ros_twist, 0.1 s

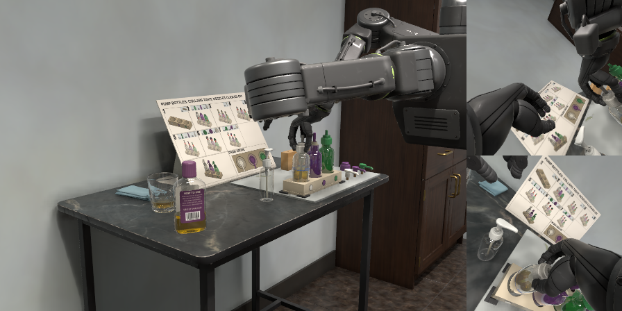R 443 10 139, 0 0 -100, 98 -18 0, 27, tips 13 20 104, 20 57 105, 5 61 105, -9 36 47, -18 35 43. L 475 138 222, 48 -43 -77, -57 51 -64, 14, tips 13 -26 105, 17 -53 105, 4 -53 106, -11 -53 102, -23 -55 92. Base. Camera -310 1153 397, 65 -73 -20, -75 -66 -1

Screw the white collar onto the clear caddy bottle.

right_twist: {linear: {x: 0.000, y: 0.000, z: 0.000}, angular: {x: 0.00, y: 0.00, z: 1.20}}
right_gripper: {position: 0.031}
right_thumb: {thumb_x: 0.000, thumb_y: 0.000, thumb_z: 0.000}
right_index: {index_x: 0.004, index_y: 0.022, index_z: 0.003}
right_middle: {middle_x: 0.000, middle_y: 0.000, middle_z: 0.000}
right_ring: {ring_x: 0.000, ring_y: 0.000, ring_z: 0.000}
right_little: {little_x: 0.000, little_y: 0.000, little_z: 0.000}
left_twist: {linear: {x: 0.000, y: 0.000, z: 0.000}, angular: {x: 0.00, y: 0.00, z: 0.00}}
left_gripper: {position: 0.014}
left_thumb: {thumb_x: 0.000, thumb_y: 0.000, thumb_z: 0.000}
left_index: {index_x: 0.000, index_y: 0.000, index_z: 0.000}
left_middle: {middle_x: 0.000, middle_y: 0.000, middle_z: 0.000}
left_ring: {ring_x: 0.000, ring_y: 0.000, ring_z: 0.000}
left_little: {little_x: 0.000, little_y: 0.000, little_z: 0.000}
cmd_vel: {linear: {x: 0.000, y: 0.000}, angular: {z: 0.00}}
